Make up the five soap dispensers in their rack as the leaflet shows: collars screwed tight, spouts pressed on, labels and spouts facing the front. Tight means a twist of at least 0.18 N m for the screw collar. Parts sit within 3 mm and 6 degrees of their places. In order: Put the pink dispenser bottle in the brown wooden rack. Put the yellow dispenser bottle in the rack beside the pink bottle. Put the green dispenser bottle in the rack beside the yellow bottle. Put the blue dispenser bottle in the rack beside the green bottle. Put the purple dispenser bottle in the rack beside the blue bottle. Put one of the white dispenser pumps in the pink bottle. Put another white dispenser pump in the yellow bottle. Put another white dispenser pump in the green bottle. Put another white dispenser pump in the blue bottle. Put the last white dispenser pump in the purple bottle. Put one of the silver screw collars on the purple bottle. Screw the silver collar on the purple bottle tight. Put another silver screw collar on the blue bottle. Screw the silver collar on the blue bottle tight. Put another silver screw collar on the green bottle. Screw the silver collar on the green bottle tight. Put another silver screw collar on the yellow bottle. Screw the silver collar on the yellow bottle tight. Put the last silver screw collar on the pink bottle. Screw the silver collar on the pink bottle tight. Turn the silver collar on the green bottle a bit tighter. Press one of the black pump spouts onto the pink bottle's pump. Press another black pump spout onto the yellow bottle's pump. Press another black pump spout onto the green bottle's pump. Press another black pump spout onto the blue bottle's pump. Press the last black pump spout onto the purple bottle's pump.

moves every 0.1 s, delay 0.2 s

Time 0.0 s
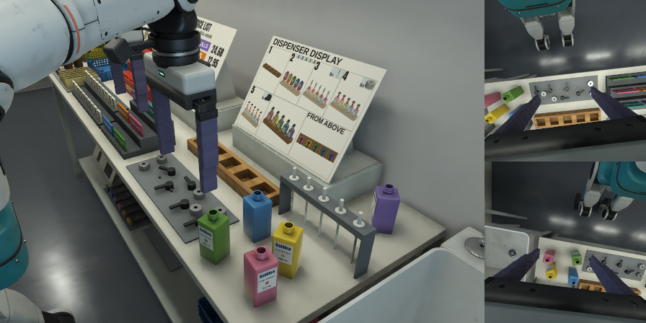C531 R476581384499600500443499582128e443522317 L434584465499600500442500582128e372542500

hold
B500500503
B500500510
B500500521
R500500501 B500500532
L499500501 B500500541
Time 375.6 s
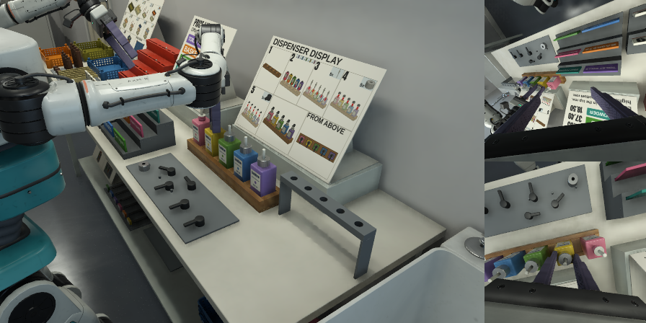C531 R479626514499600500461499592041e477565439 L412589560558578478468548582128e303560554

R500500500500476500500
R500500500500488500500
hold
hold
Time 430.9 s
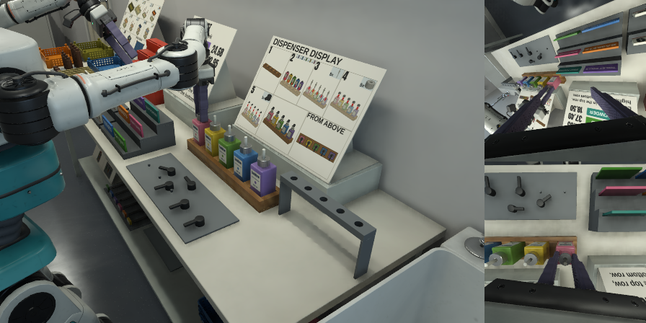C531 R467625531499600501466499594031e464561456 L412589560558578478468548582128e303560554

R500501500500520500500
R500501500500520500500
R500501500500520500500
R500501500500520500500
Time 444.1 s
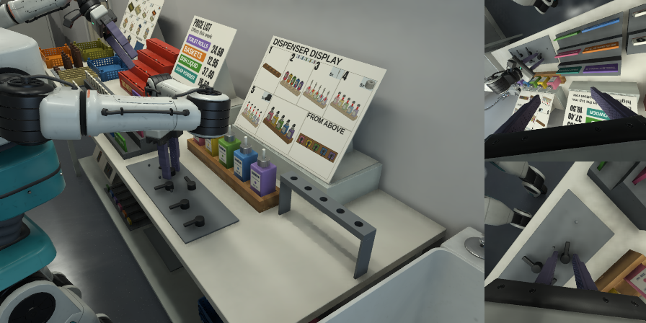C531 R447653493500600501541499591037e482576427 L412589560558578478468548582128e303560554

hold
R500494500500500500505
R500486500
R500476500
R501470500500500500508
R505466500
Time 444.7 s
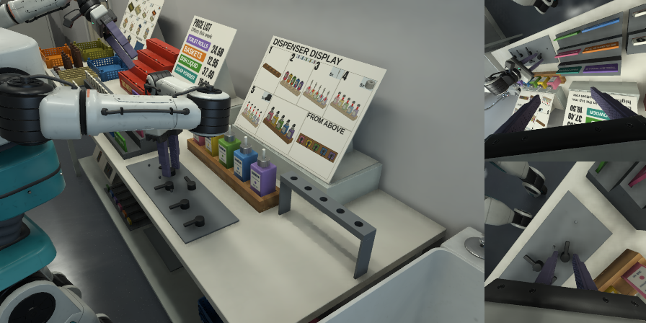C531 R447648493500600501541499591037e482574427 L412589560558578478468548582128e303560554

R509465500
R516468499
R522471499
R526473499
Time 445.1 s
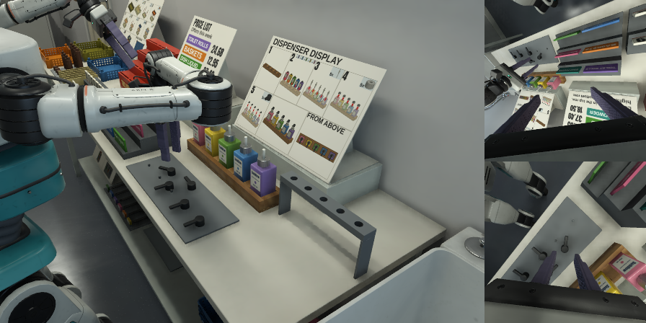C531 R450633493500600501541499591045e484567425 L412589560558578478468548582128e303560554

R527475499
R527475499
R528475500
R529477501
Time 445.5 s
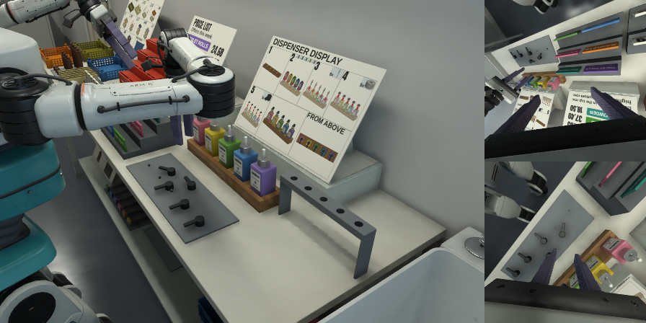C531 R461621492500600501541499591045e485561421 L412589560558578478468548582128e303560554

R530480502
R533486504
R535492506
R535500507
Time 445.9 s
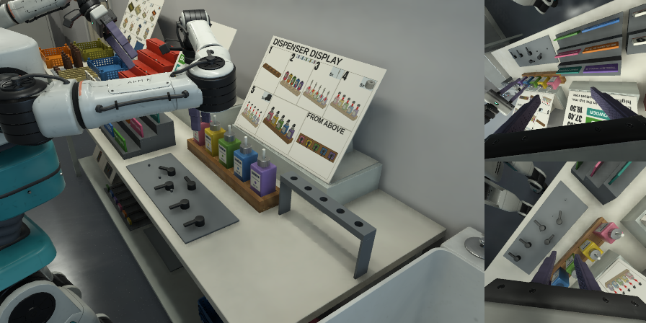C531 R475611493500600501541499591045e485558420 L412589560558578478468548582128e303560554

R532508507
R520518505
R508525502
R502521501
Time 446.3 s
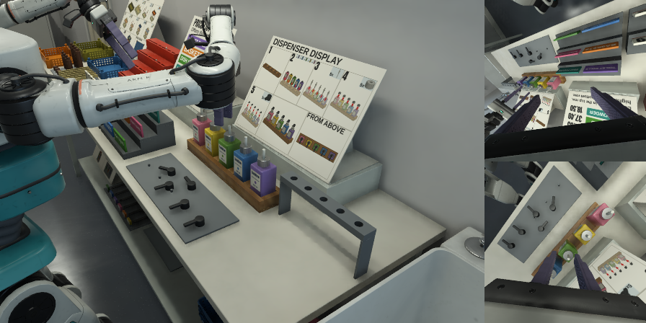C531 R489613496500600500541500591045e485559422 L412589560558578478467548582128e303560554

R501514500
hold
R500502500
hold
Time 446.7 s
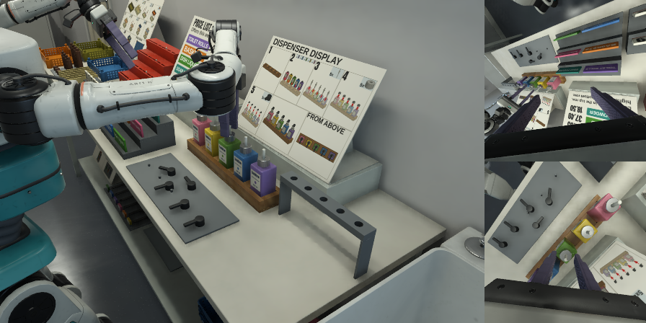C531 R490621496500600500541500591045e485562422 L412589560558578478468548582128e303560554

hold
R500501500
R500503500
R499504501
R499505501500501500500
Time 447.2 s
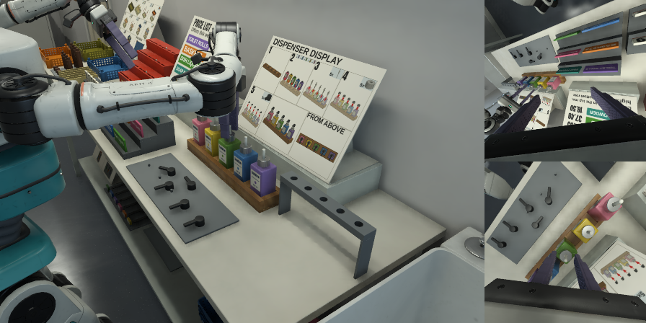C531 R490621496500600501541499591045e485562422 L412589560558578478468548582128e303560554

R500505501
R500505500
R500503500
hold
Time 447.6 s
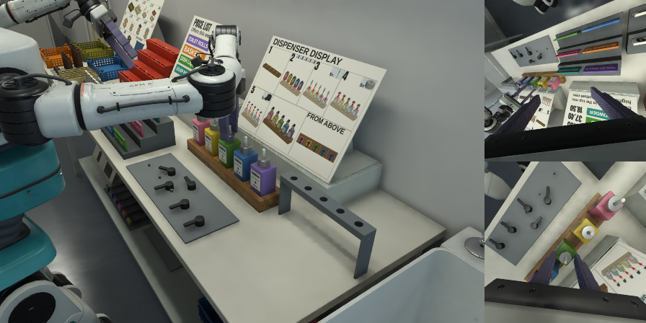C531 R490623497500600501542499591045e485563422 L412589560558578478468548582128e303560554

hold
R500500500500500500460
R500500500500500500460
R500500500500500500460
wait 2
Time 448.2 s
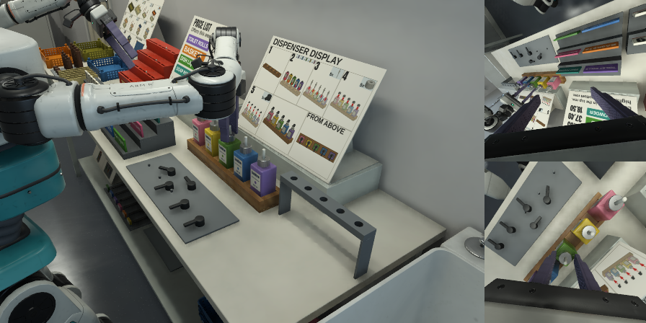C531 R490624497500600501542499591044e485563422 L412589560558578478468548582128e303560554

R500500500500500500490
R500500500500500500490
R500500500500500500490
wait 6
R500500500500502500500
R500500500500505500500
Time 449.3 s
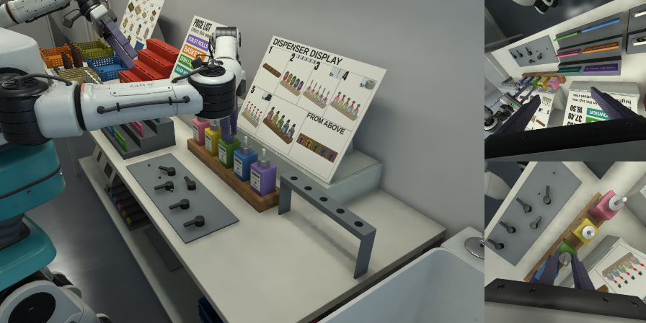C531 R490624497500600501542499591031e485563422 L412589560558578478468548582128e303560554

R500500500500506500500
R500500500500506500500
R500500500500506500500
R499500500500505500500
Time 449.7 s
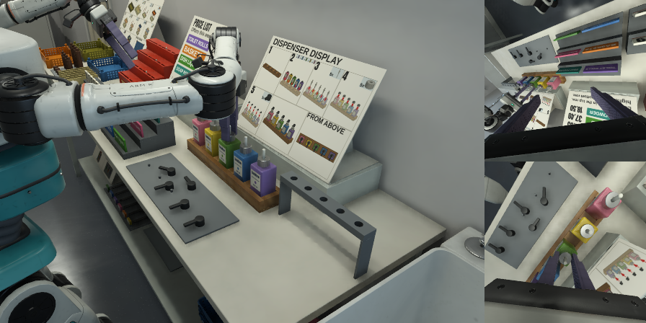C531 R490624497500600501549499587031e485563422 L412589560558578478468548582128e303560554

R499500500500505500500
R500500500500506500500
R500500500500506501500
R500500500500506501500
